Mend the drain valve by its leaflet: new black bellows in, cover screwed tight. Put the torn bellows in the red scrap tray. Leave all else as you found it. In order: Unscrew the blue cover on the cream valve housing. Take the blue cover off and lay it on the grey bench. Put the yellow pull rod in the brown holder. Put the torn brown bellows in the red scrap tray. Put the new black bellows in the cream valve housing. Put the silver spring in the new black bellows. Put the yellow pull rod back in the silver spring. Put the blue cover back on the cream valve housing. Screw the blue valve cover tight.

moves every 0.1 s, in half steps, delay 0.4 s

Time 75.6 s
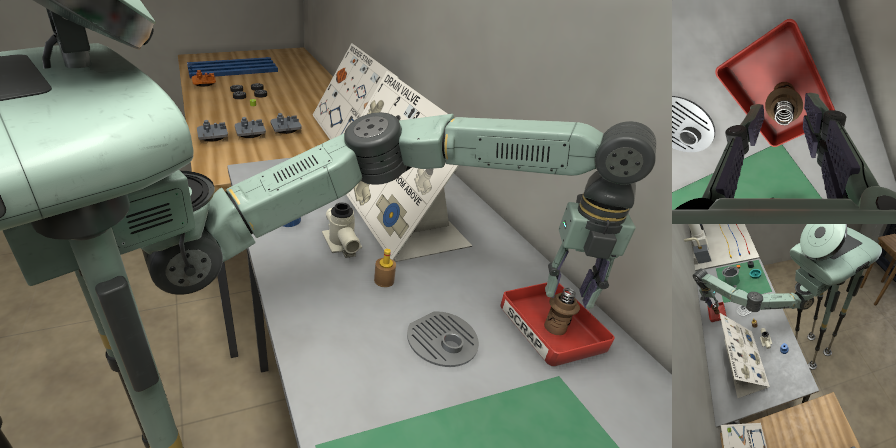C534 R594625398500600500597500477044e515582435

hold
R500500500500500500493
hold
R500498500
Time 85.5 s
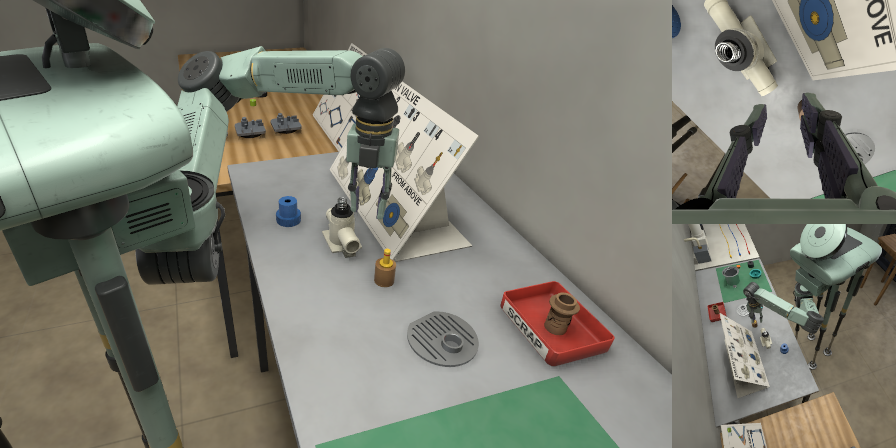C534 R515614441499600500597501477038e435571484

R502550497
R498542499
R500528500
R500518500
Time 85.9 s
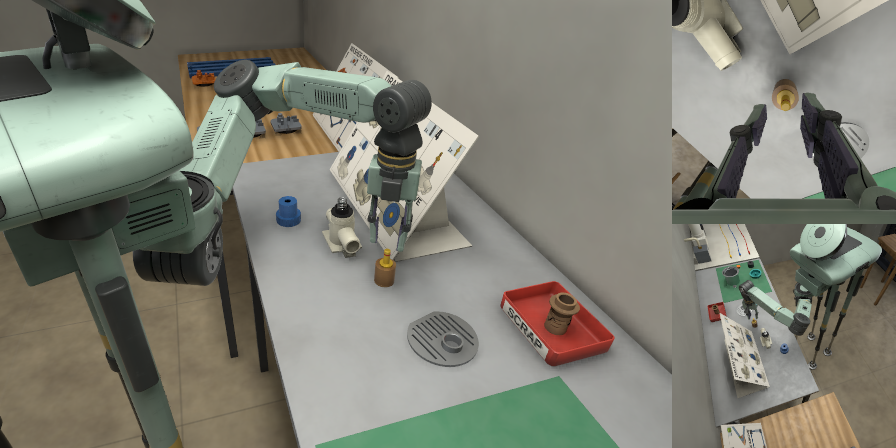C534 R522623429499600500597501477038e452575484

R500510500
hold
hold
hold
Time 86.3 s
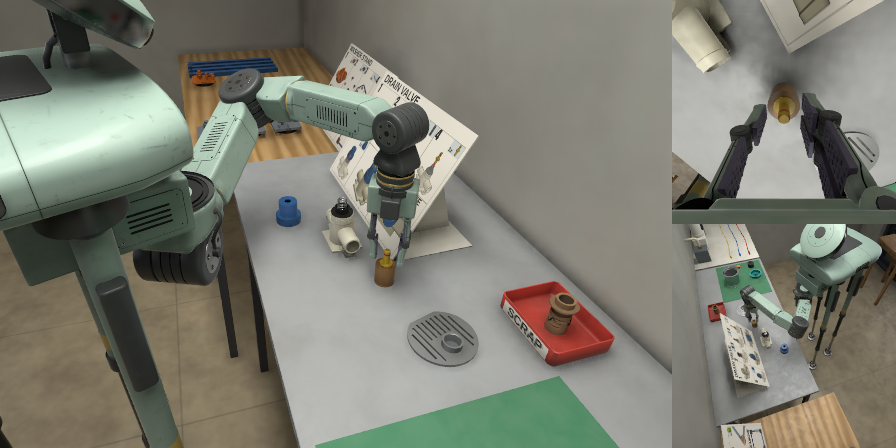C534 R522631429500600500597500477038e453580485

R500500500500500500468
R499500502
hold
hold
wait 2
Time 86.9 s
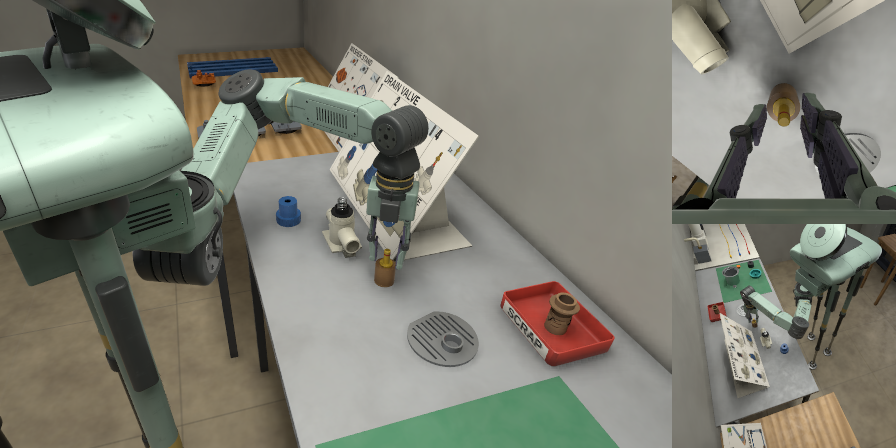C534 R522632429500600500597500477038e453580486

hold
hold
R500494500
R500480500
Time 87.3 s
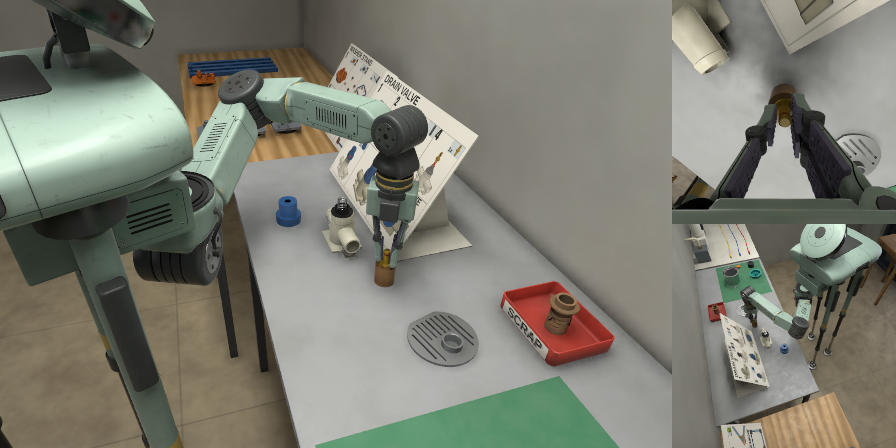C534 R522632429500600500597500477011e453580486

R500464500
R500448500
R499434502
R497426505
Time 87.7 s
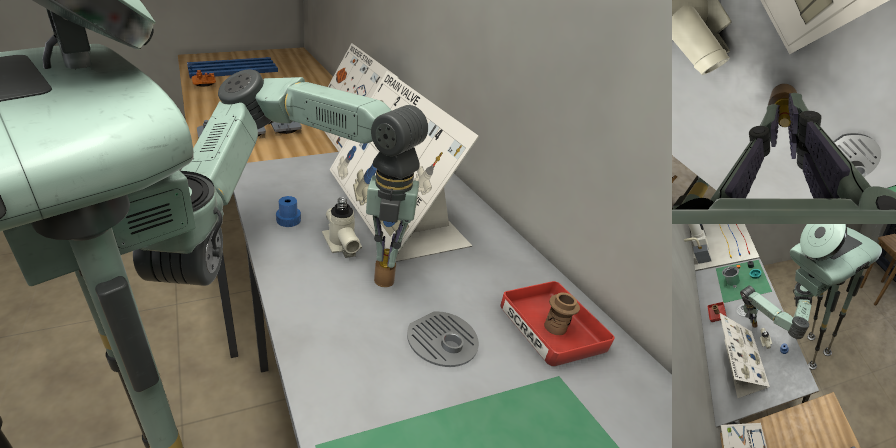C534 R522632429500600500597500477010e453580486

R490424520e484480495
R475424541e468490501
R460430562
R451446575
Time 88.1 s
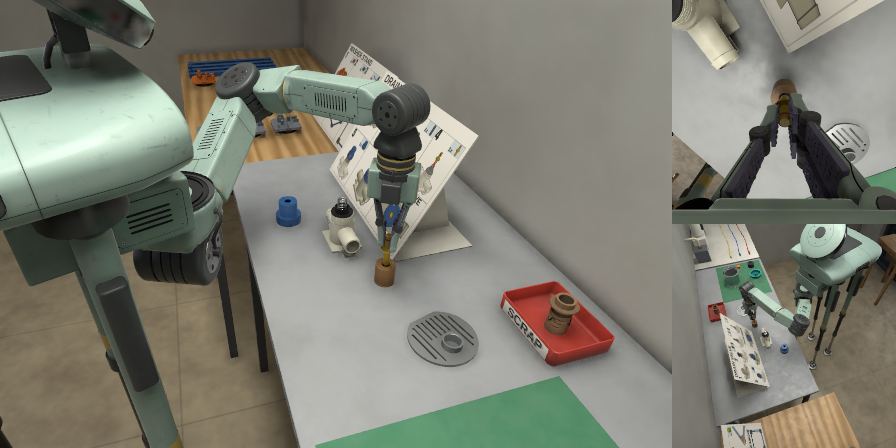C534 R522623429500600500597500477010e452575484

R446464582
R444478590e422512506
R447490585e417504499
R454502570e429502495
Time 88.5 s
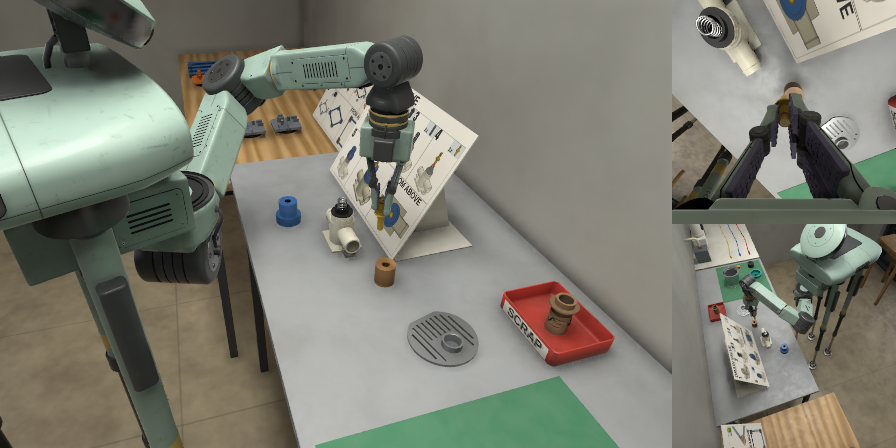C534 R517606437500600500597499477010e445573484

R468514549e443496492
R484522528e461492491
R492524512e477494492
R499518502
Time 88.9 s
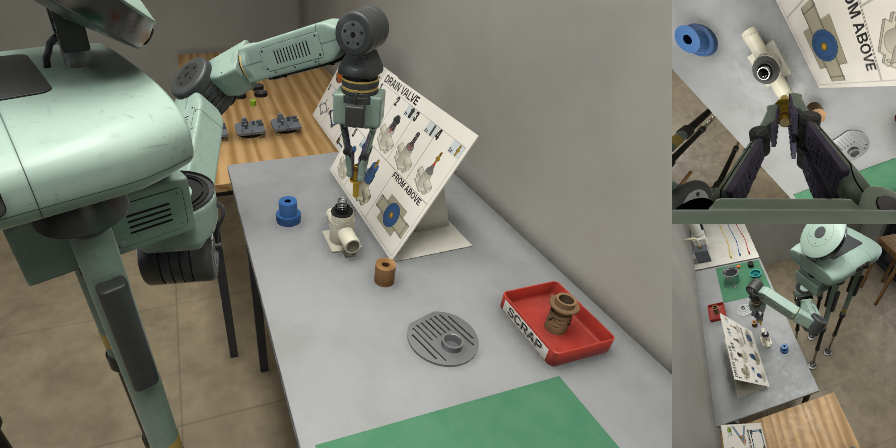C534 R506600454500600499597500477010e429575485

hold
R500502500
hold
hold
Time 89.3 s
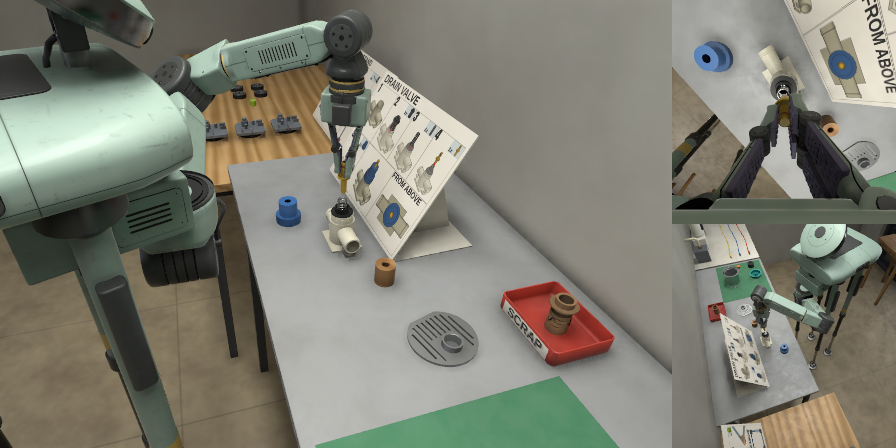C534 R502604461500600500597500477010e420574483

hold
R500502500
R498506499
R498510499
R500510500
R500510500
R500510500
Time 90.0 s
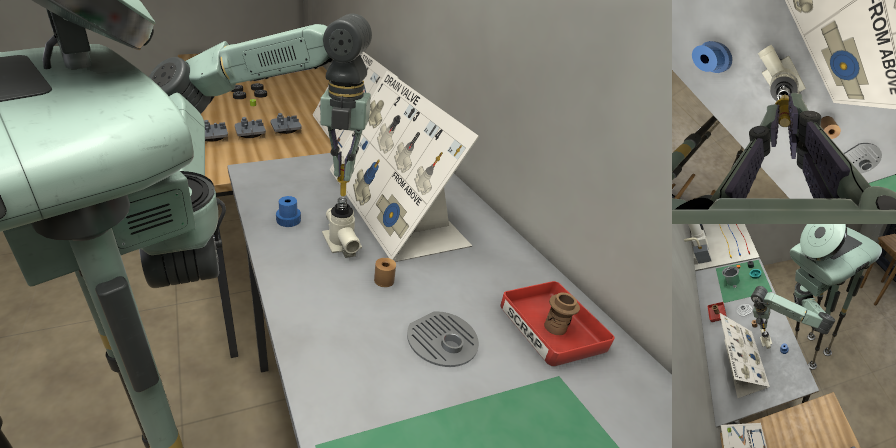C534 R501605461500600500597500477010e420574483

R500510500
R500510500
R500510500
R500510500
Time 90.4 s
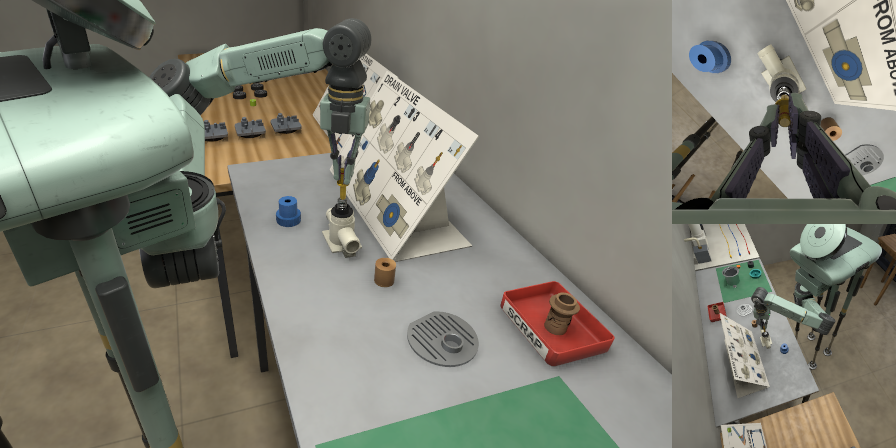C534 R501607461500600500597500477010e419575484

R500510500
R500512500
R500512500
R500510500
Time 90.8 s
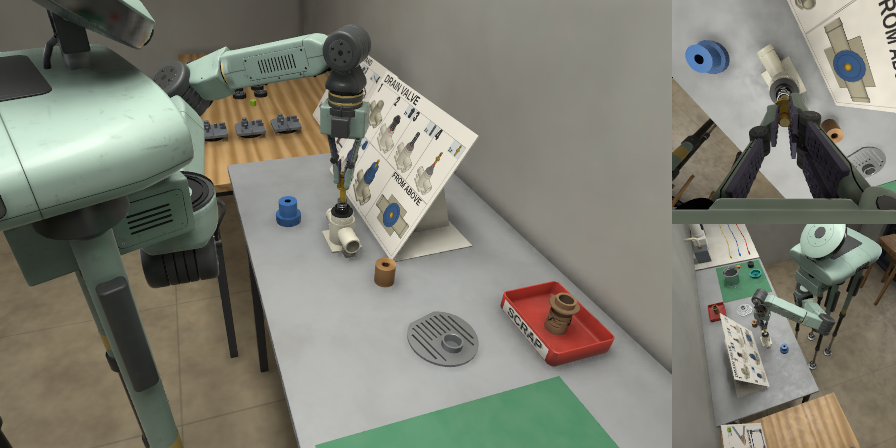C534 R501609461500600500597500477010e419576484

R500510500
R500510500
R499510502
R500510500
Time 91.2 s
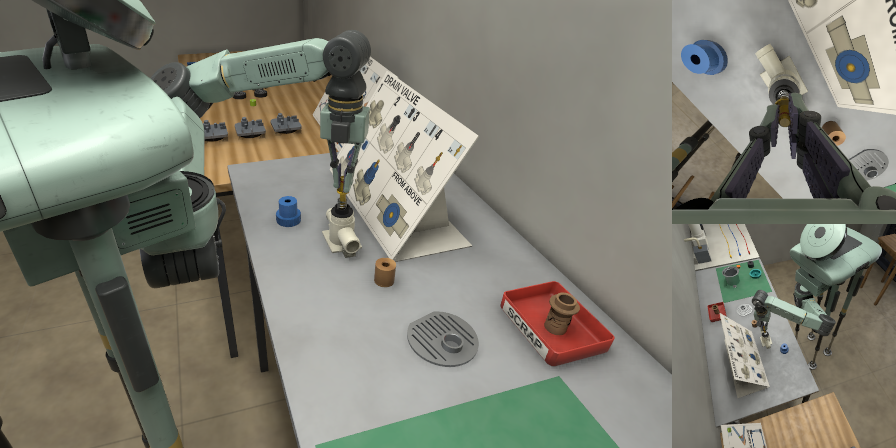C534 R501612461500600500597500477010e419577484

R500510500
R500512500
R500512500
R500510500
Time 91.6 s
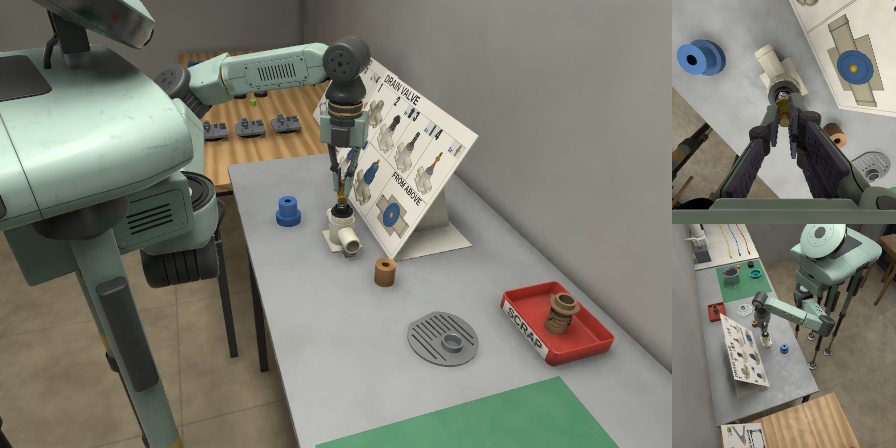C534 R501614461500600500597500477010e418578485

R500500500
hold
hold
hold
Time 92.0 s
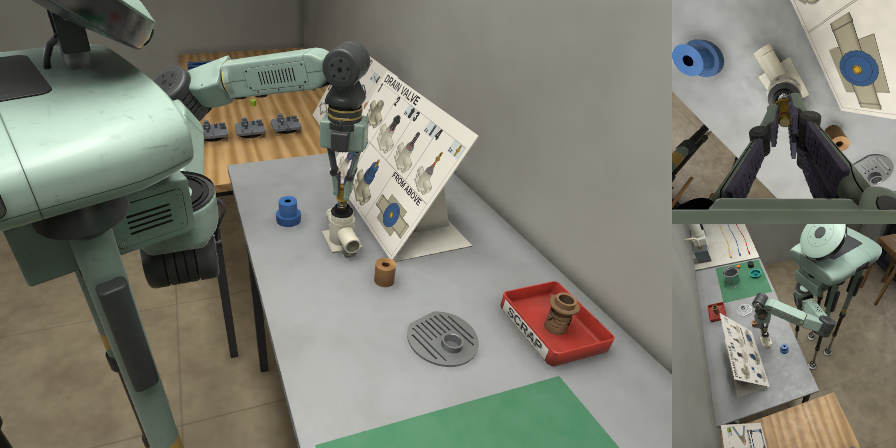C534 R501616461500600500597500477010e418579485

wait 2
R500500500500500500540
R500500500500500500540
R500500500500500500540
R500500500500500500540
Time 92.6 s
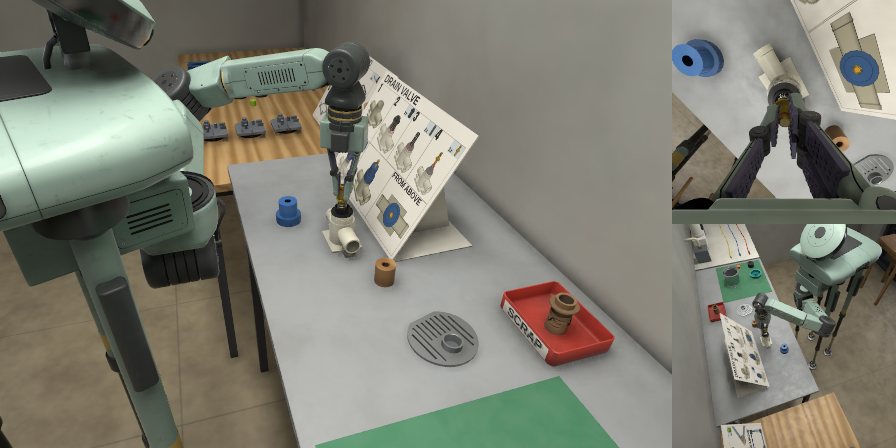C534 R501616461500600500597500477010e418579485

R500500500500500500536
hold
hold
hold
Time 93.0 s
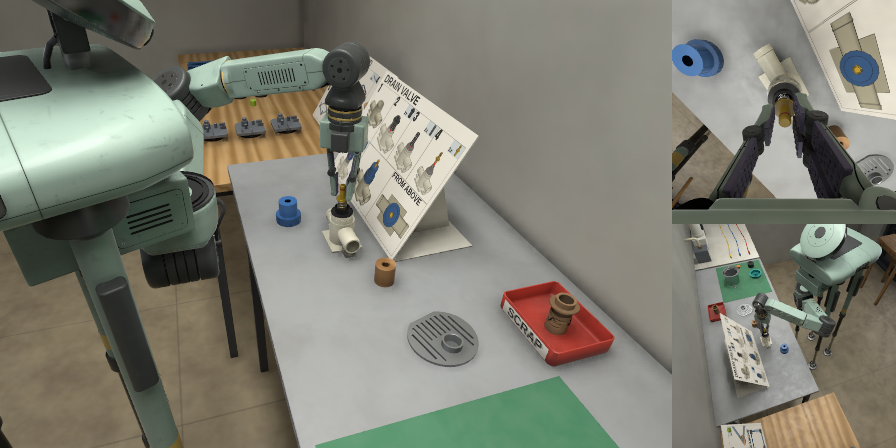C534 R501616461500600500597500477024e418579485

hold
R500492500
R500480500
R502466501
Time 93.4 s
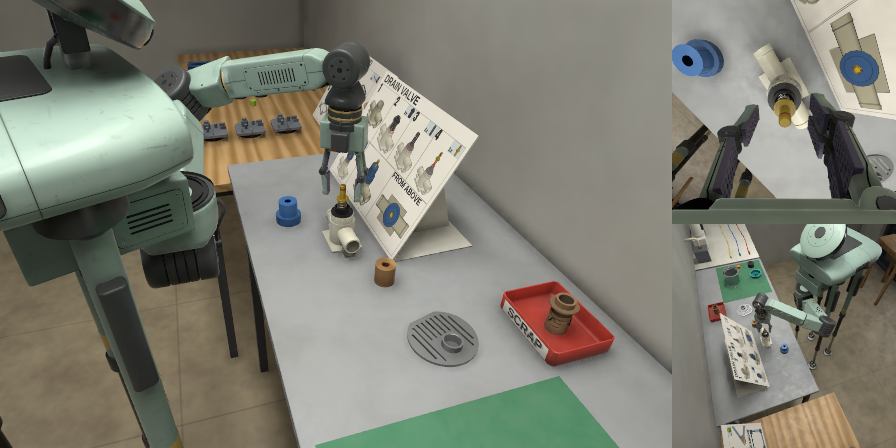C534 R501616461500600500597500477059e418579485

R500458500
R490462508
R475472517
R454484530
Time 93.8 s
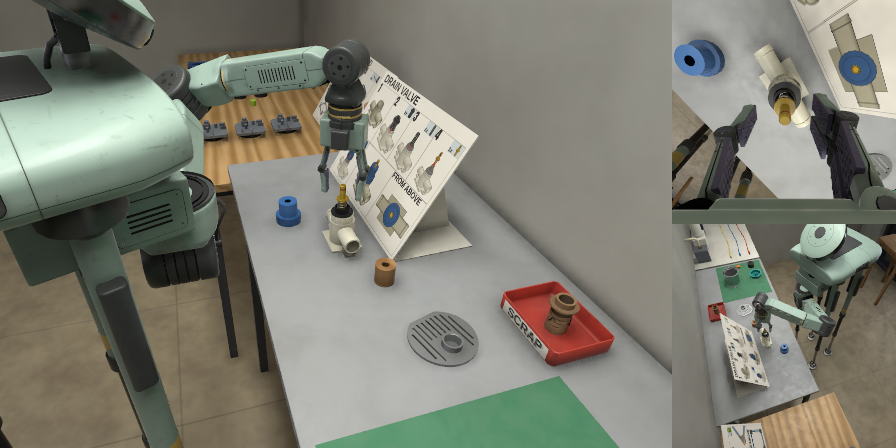C534 R501615461500600500597500477060e418578485

R435496541e428508482
R422510550e410510473
R415522554e401508462
R418538552e406514460
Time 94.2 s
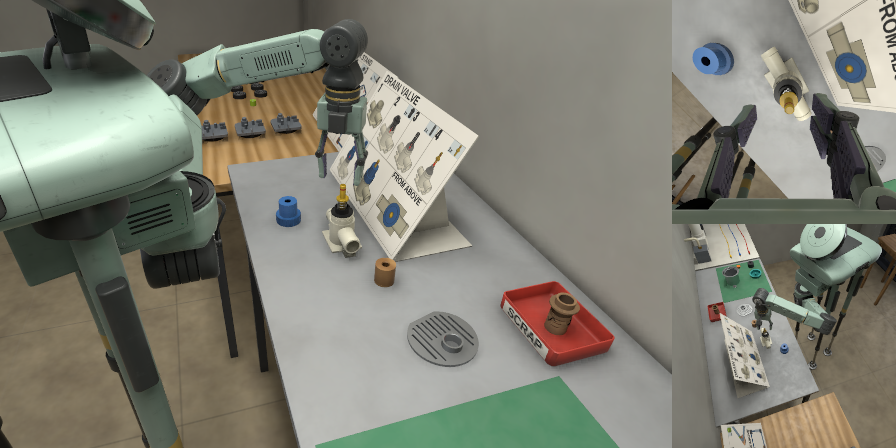C534 R499607463500600500597500477060e416576483

R427554546e416512457
R445562533e434510462
R466560523e458516477
R485548512
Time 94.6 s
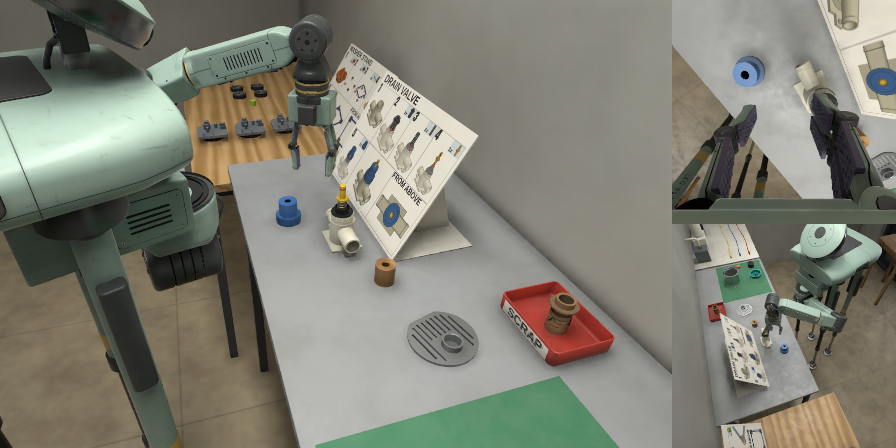C534 R484608473500600500597500477060e399578478

R495536504
R498524499
R498516499
R500508500
